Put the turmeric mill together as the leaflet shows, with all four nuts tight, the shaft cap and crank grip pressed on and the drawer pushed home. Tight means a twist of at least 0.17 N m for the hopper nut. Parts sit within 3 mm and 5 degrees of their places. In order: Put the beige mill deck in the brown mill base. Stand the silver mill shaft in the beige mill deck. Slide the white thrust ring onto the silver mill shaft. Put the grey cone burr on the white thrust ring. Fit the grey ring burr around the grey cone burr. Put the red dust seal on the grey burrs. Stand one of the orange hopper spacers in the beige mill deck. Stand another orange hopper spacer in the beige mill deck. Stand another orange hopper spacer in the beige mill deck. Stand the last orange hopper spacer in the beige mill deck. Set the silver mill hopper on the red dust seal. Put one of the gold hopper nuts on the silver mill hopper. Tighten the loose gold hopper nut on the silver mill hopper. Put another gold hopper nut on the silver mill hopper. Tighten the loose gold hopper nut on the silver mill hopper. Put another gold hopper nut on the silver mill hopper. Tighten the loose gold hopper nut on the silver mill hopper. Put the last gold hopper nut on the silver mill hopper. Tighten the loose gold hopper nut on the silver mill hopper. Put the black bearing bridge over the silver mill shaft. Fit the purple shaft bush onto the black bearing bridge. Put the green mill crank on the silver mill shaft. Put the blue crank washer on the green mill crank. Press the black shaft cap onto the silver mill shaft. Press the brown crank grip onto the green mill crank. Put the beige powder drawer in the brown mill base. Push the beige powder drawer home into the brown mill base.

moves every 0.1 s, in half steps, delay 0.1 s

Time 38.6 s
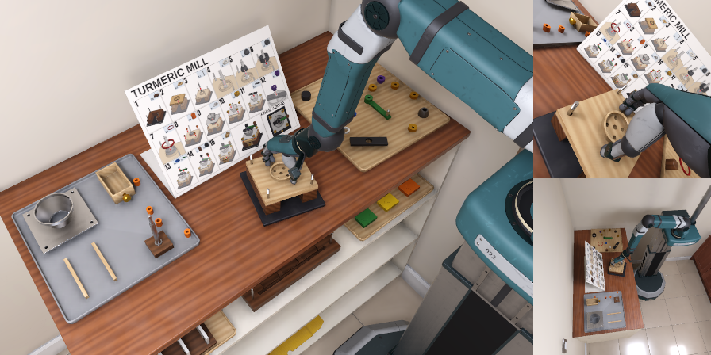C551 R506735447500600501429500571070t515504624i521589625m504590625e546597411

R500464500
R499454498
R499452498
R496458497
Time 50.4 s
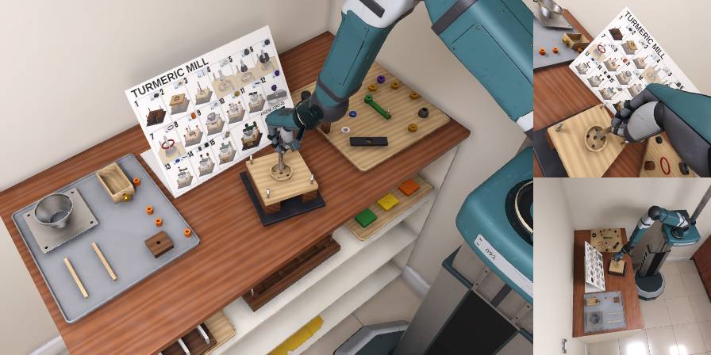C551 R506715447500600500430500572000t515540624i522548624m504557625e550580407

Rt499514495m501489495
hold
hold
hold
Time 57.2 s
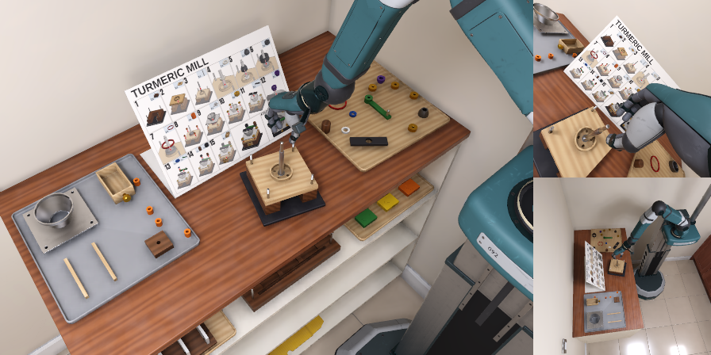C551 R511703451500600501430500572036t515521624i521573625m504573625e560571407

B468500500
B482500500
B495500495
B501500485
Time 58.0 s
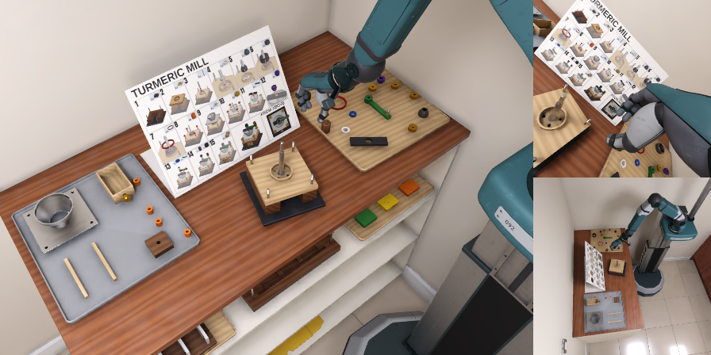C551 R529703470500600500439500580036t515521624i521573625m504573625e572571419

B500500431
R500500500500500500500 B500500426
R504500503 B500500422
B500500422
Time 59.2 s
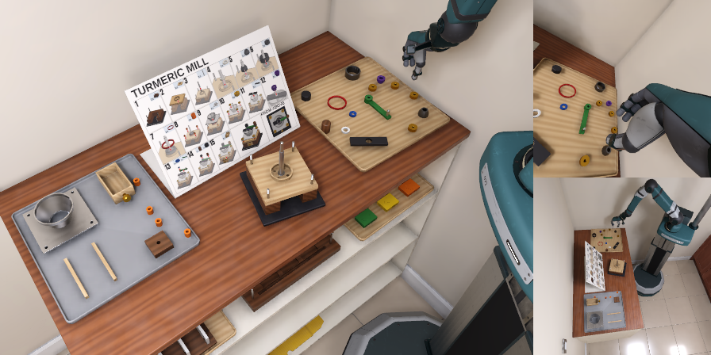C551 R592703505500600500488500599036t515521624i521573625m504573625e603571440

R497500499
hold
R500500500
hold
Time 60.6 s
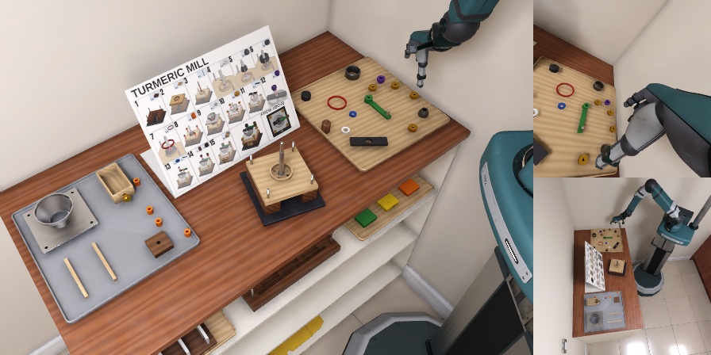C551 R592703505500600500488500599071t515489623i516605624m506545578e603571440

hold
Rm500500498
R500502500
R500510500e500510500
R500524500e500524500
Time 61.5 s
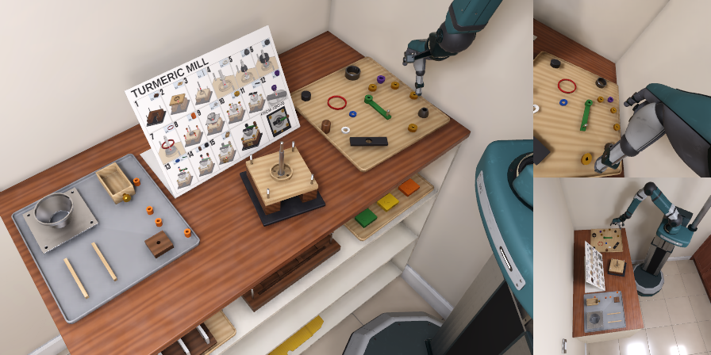C551 R592713505500600500488500599072t515488623i516606624m506544574e603581441

R500544500e500544500
R500542500e500544500
R500540500e500540500
R500538500e500538500
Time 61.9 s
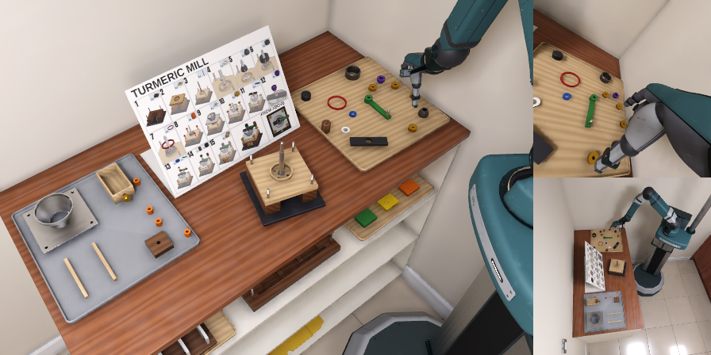C551 R592722505500600500488500599072t515488623i516606624m506544574e603590441

R500538500e499538498
R500540500e500542500
R500538500e499538498
R500528500e501530493
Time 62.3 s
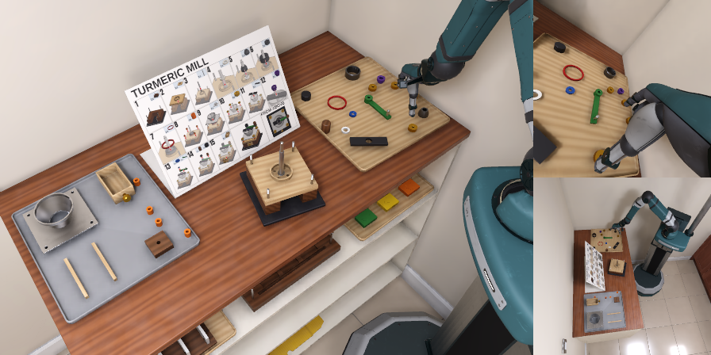C551 R592731505500600500488500599072t515488623i516606624m506544574e603599441

hold
hold
hold
hold
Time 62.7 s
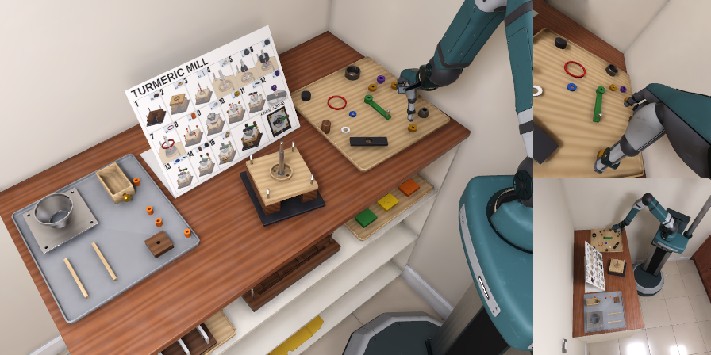C551 R592733505500600500488500599072t515488623i516606624m506544574e603601440

hold
hold
hold
R490502498500498500500t501502501i500498501
R479504497500496500500t500507502i499493502
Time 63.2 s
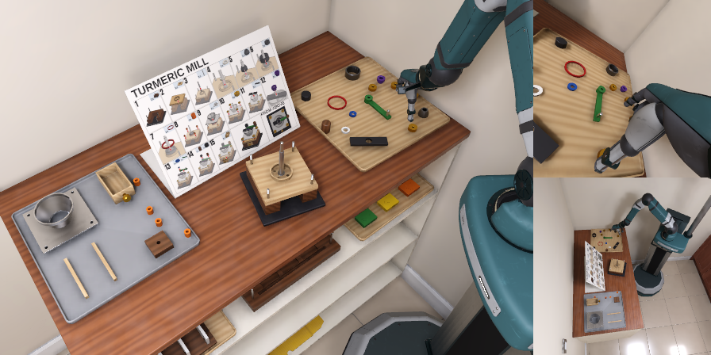C551 R591733505500600500488500599072t515488623i516605624m506544574e603601440

R466504494500494500500t500510503i499490503
R454504492500490500500t500507501i500493501
R442506491500488500500t500504500i500496500
R431506492500486500500t500508499i500493499
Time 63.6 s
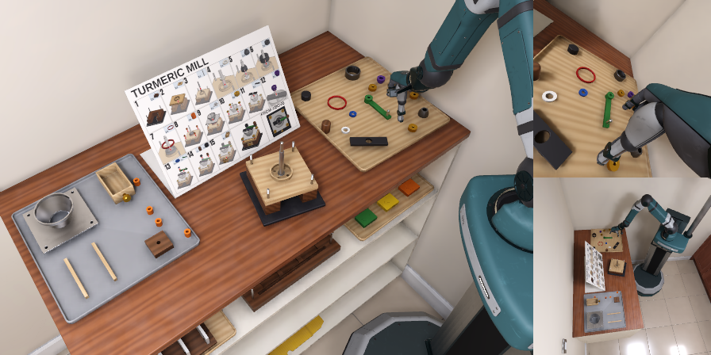C551 R582734504500600500481500598057t515497625i515594627m506544574e598602440

R428508489500484500500t500509496
R427508487500484500500t500510492
R429508488500486500500t500511485i500494489
R428508489498486501500t501510485i501489483
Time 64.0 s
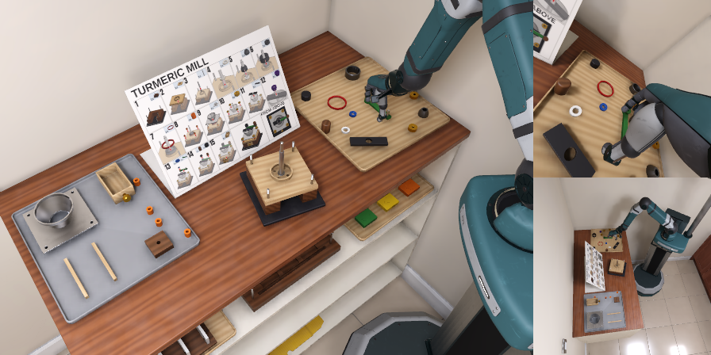C551 R567736502500600500470500595041t515510618i515588624m506544574e590603440

R434516488498488501500t501511489i501489484
R443524488500490500500t500505494i501491490
R460528491500492500500t500503498i500497497
R475530495500494500500t500503499i500497499
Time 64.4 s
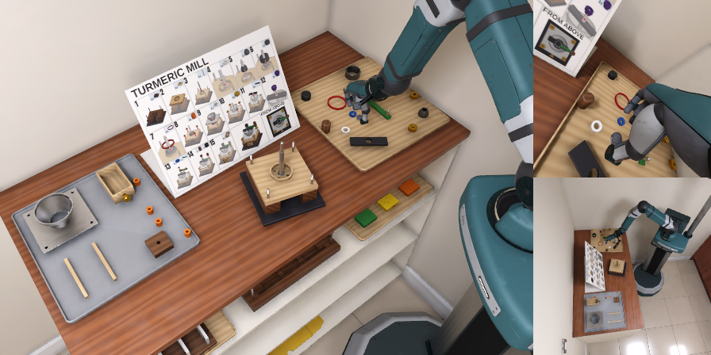C551 R556741499500600499463501593026t516519606i516575608m506544574e584608440

R487526495t500502500
R492516497t501504499i501495498m500500498
R496508497t500499500i500498500m500499500
R499502498t501503500i501495499m500500498
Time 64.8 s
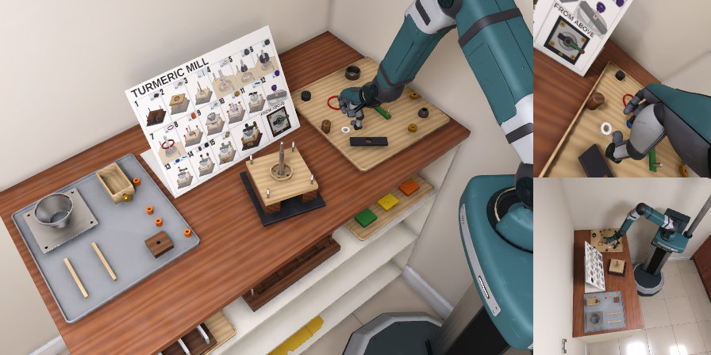C551 R554744499500600499461501592021t517522606i517572607m506544573e582611441

Rt500499500i500499500m500500501
Rt500504499i500495499m500500498
Rt500499500i500502501m500500501
Rt500498503i499506507m500500505
Rt502488514i499517516m499505524
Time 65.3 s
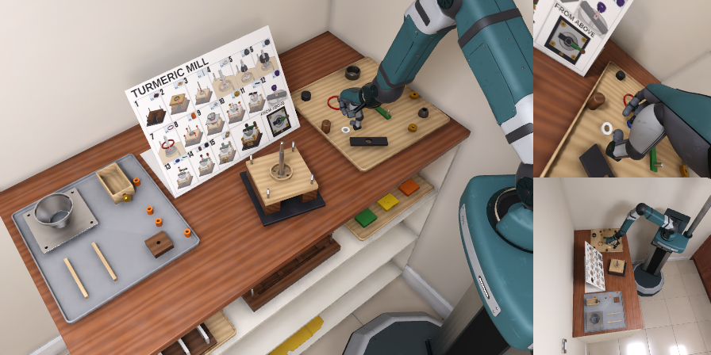C551 R554744499500600499461501592020t517522606i517571609m506543574e582611441

Rt501478518i501527517m498528545
Rt498471514i503529510m498552545
Rt498476505i505519502m499552529
Ri504505500m500535509
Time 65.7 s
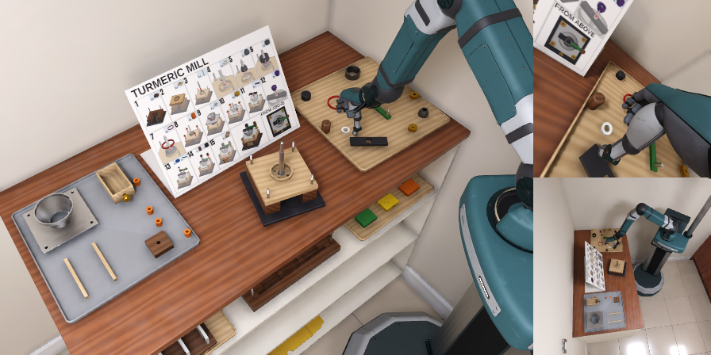C551 R554744499500600499461501592086t516494625i519604624m504587625e582611441

Rt499494499i502502500m500519501
Rm500510499
hold
Rt500499500
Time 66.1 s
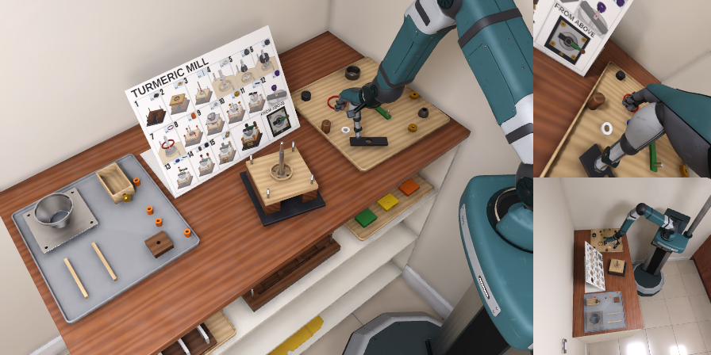C551 R554744499500600499461501592096t515488623i521606624m504606625e582611441

Rt500505501i500495501m500495500
R498502501t500509502i500494502m500497500
R497504499t500504501i500493501m500495500
R496506497t500512500i500487500m500487500
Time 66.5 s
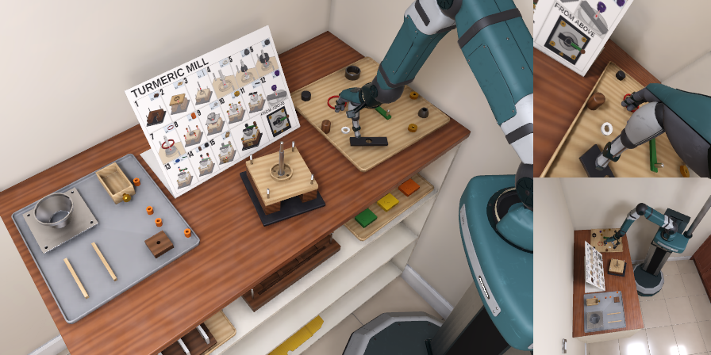C551 R554745499500600499461501592092t515494624i521600626m504602625e582611442

R496508497503498501500t500509500i500490499
R496510500i500491499m500487500
R497512499i500489500m500488500
R497510499t500502498i500487500m500488500
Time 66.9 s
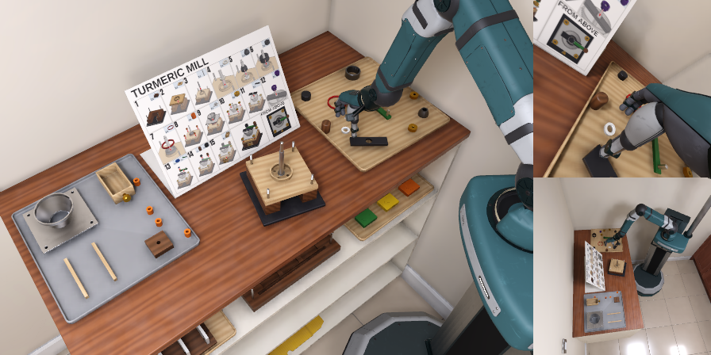C551 R553747499500600500461500592068t515504625i521587625m504587625e581613442

R497510499t500507499i500488500m500488500
R499510498t500510500i500490500m500489500
R499510498t500511500i500495500m500495500
R500508500t500511500i500496500m500496500
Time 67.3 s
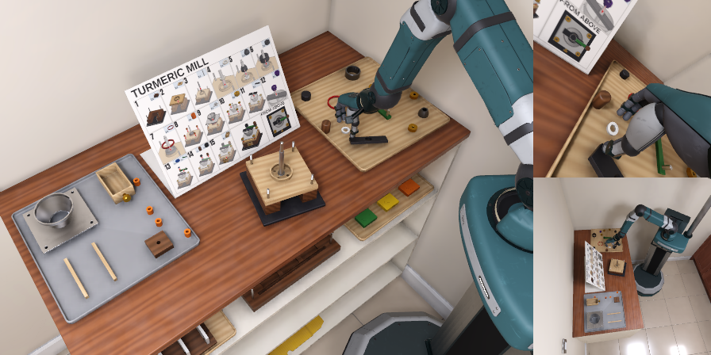C551 R553749498500600500461500592045t515513625i521573625m504573625e581615443

R500506500t501500500i500499500m500499500
Rt501503500i500495500m500496500
Rt501509498i500492498m500495499
Rt501518496i500488497m500493498
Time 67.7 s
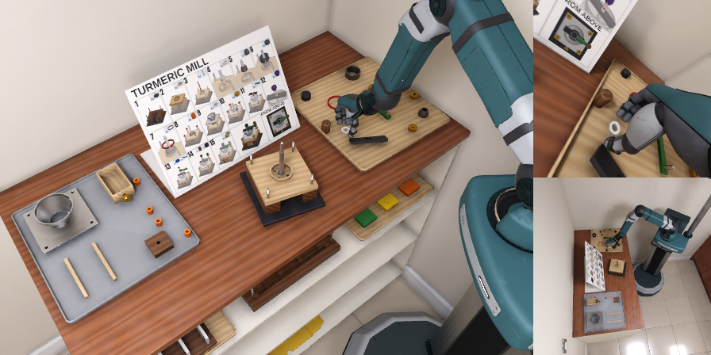C551 R553750498500600500461500592035t516519624i521568625m504570625e580615443

Rt500502500i500502500m500501500
Rt499498501i501507502m500504501
hold
hold
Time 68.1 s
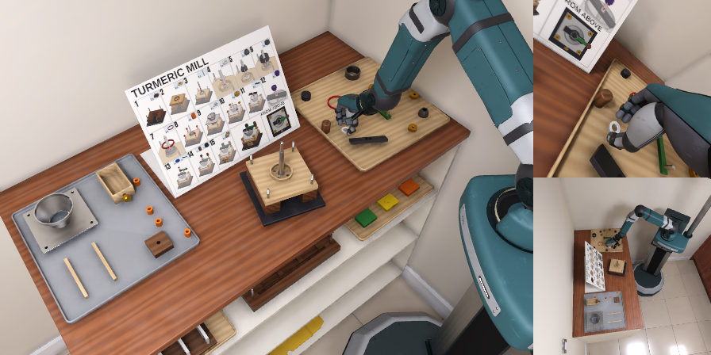C551 R553750498500600500461499592032t515523624i521570625m504571625e580615443

R500504500i500501500
R500506500503500501500
R500508500
R501508497
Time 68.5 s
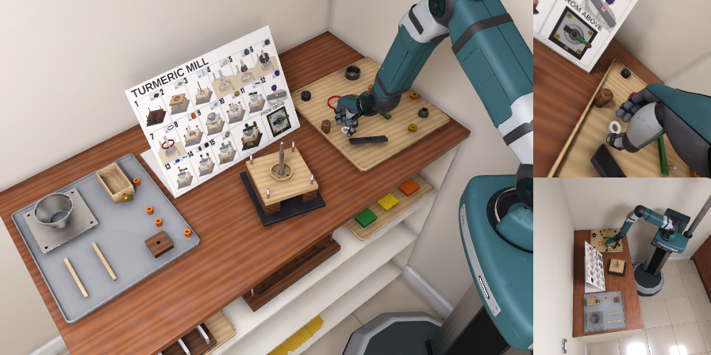C551 R553751499499600502461498592034t515523624i521571626m504572625e580616443

hold
R500502500
R500504500t500499500
hold
R500502500t500499501
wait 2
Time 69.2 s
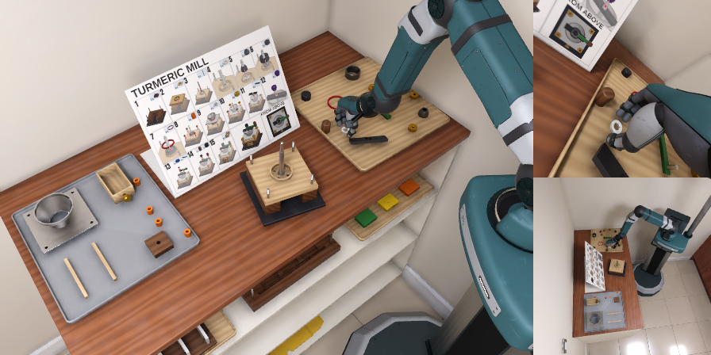C551 R553751498499600501461498592034t515523625i521571625m504572625e580617444

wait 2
Rt500505500i500495500m500495500
Rt500506500
Ri500494500m500495500
R500502500t500507499i500494500m500495500
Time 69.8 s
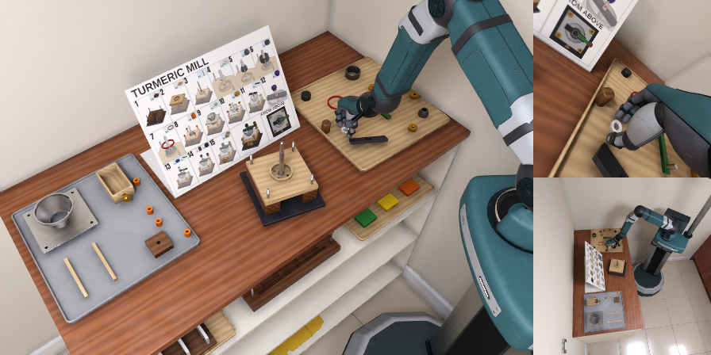C551 R553751498499600501461499592026t515526625i521566626m504567625e580617444

Rt500507499i500494500m500495500
Ri500494500m500495500
Rt500504500i500494500m500495500
Rt500501500i500494500m500495500
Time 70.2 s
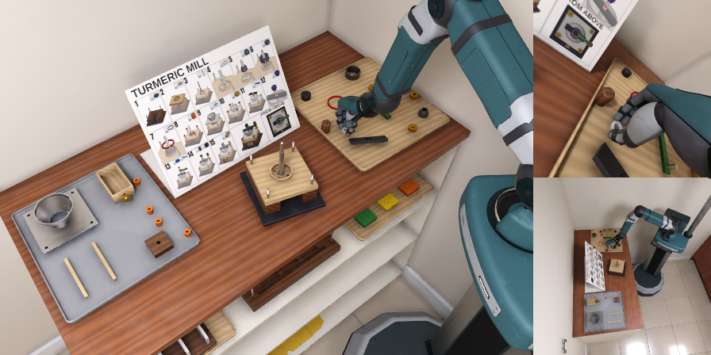C551 R553751498499600501461498592015t515531624i521560626m504562625e580617444

Ri500498499m500500499
Rt501506498i499497498m500500499
R500502500t501508498
Rt501508498i500496499m500498500
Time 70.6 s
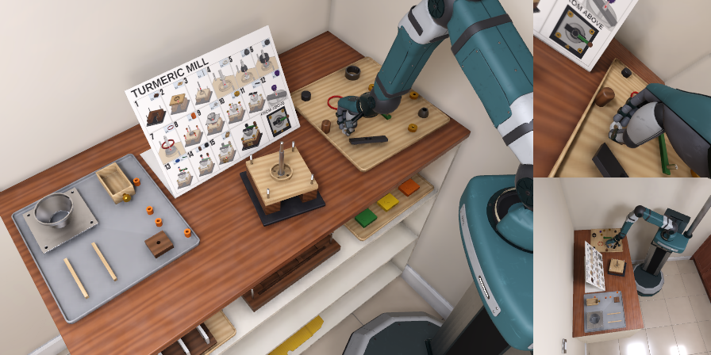C551 R553751498499600502461498592013t515532624i521558625m504561625e580617444

Ri500496499
R500502500t500505499m500497499
hold
Rt500505499i500496499m500498499
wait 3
R499502503
R499502507
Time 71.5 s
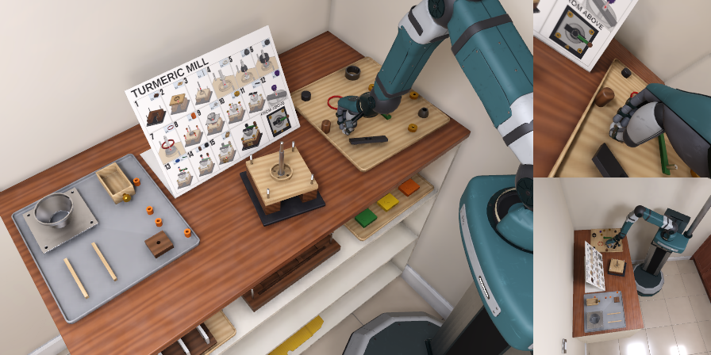C551 R552751499499600502461498592010t515533624i521556625m504560625e580617444

R498502510
R497502513
R496502515
R497502517t501506498i499497499m500498500
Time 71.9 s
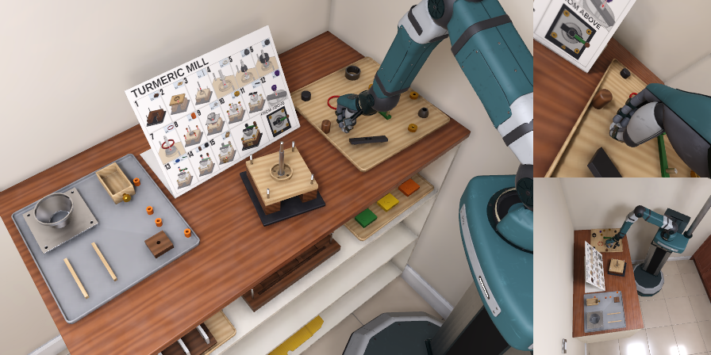C551 R552751501499600502461498592008t515534624i521555625m504559624e580617444

R497500517
R497500517497502499500
R496502515i500497499
R497502513
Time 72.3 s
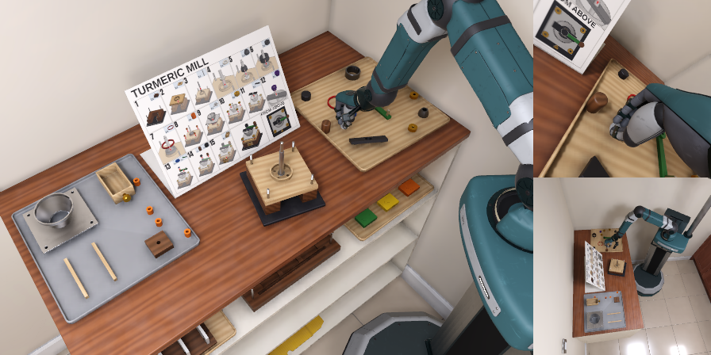C551 R551751504500600500461500592007t515535623i521555624m504559625e581618445

R499500507
hold
hold
hold
R500498500
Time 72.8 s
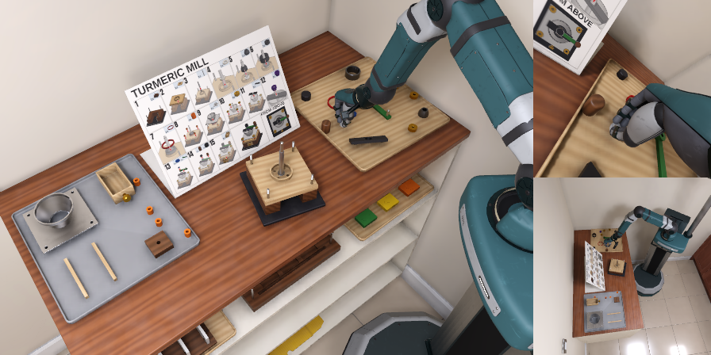C551 R551751505500600500461500592006t515535623i521554624m504559625e581619445

R500496500t500502500i500501500m500501500
R500490500t500492501i500511501m500508500
R500484500t500486501i500512500m500511500
R501480502i500516501m500512500
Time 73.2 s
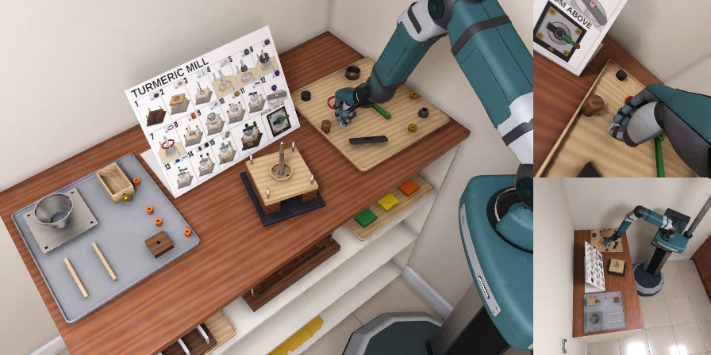C551 R551749505500600500461500592019t515530624i521562625m504565625e581617444

R504478503
R504482503
R504486503
hold
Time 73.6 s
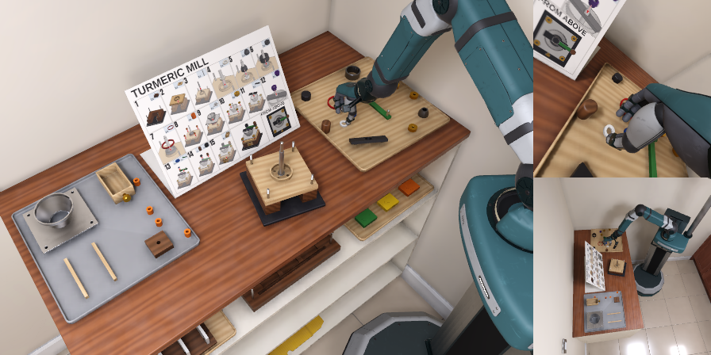C551 R552745506500600500462500592035t515522624i521572626m504572625e582614443

hold
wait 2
Rt500496501i500505501m500496498
Rt500486502i498516502m501483487
Rt500476501i496523501m501475471
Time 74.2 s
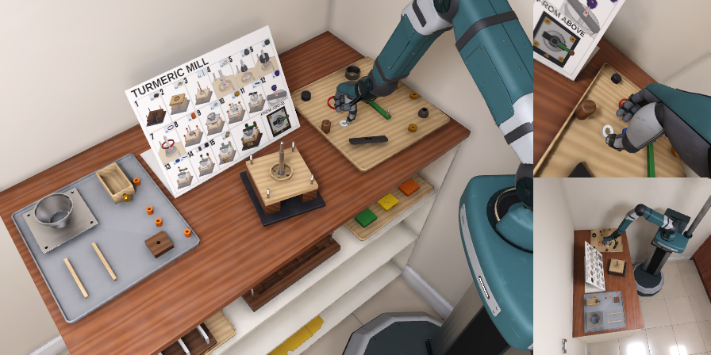C551 R552745506500600500462500592038t515519625i521575626m504570624e582614443

Rt500473498i494527497m502476456
Rt500478497i496519496m501487466
Rm501496479
Rm501500492
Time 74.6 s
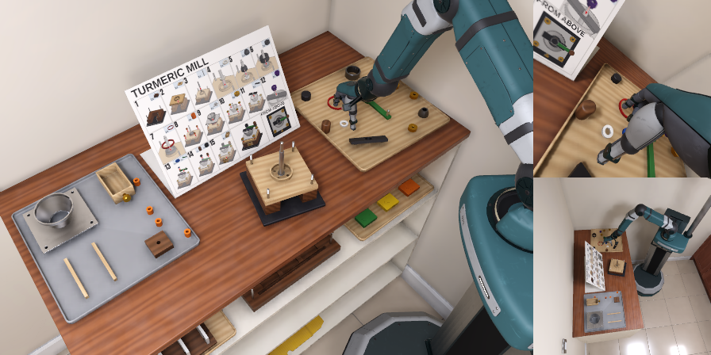C551 R552745506500600500462500592068t515491624i516604624m506543580e582614443

hold
Rt500506501i500496501m500500498
R502502499
R502504499500502500500t500511501i500491501
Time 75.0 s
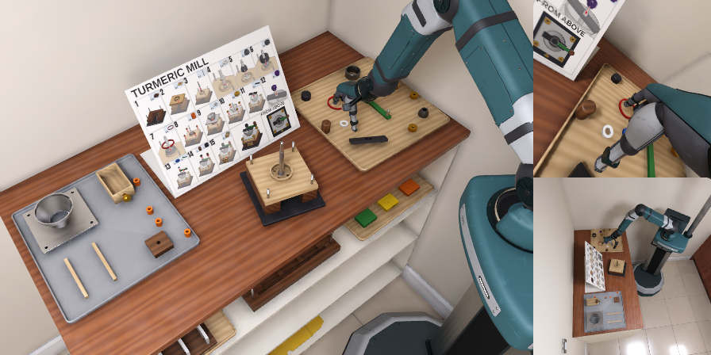C551 R552745506500600500462500592066t515492624i516602625m506543575e582614443

R504508498t500513499i500485497
R504512498t500513494i500486495
R504514498500502500500t500513488i500486487
R504516498t501512484i501488485
